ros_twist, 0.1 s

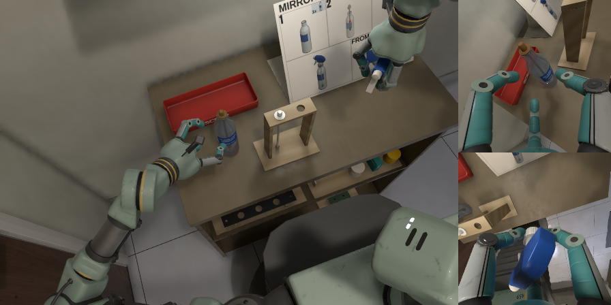R 415 -210 289, 0 0 -100, -74 -67 0, 27, tips 0 -25 146, 18 10 146, -17 9 146. L 468 186 178, 56 -60 -57, -73 -68 0, 65, tips 0 47 147, 32 -18 146, -33 -19 146. Base. Camera 83 176 883, 42 -5 -90, -32 -94 -10

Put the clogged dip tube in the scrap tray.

right_twist: {linear: {x: 0.000, y: 0.000, z: 0.000}, angular: {x: 0.00, y: 0.00, z: 0.00}}
right_gripper: {position: 0.012}
right_thumb: {thumb_x: 0.000, thumb_y: 0.000, thumb_z: 0.000}
right_index: {index_x: 0.000, index_y: 0.000, index_z: 0.000}
right_middle: {middle_x: 0.000, middle_y: 0.000, middle_z: 0.000}
left_twist: {linear: {x: -0.006, y: 0.000, z: 0.069}, angular: {x: 0.42, y: 0.39, z: 0.01}}
left_gripper: {position: 0.046}
left_thumb: {thumb_x: 0.000, thumb_y: -0.031, thumb_z: 0.000}
left_index: {index_x: -0.018, index_y: 0.007, index_z: 0.000}
left_middle: {middle_x: 0.019, middle_y: 0.007, middle_z: 0.000}
cmd_vel: {linear: {x: 0.000, y: 0.000}, angular: {z: 0.00}}
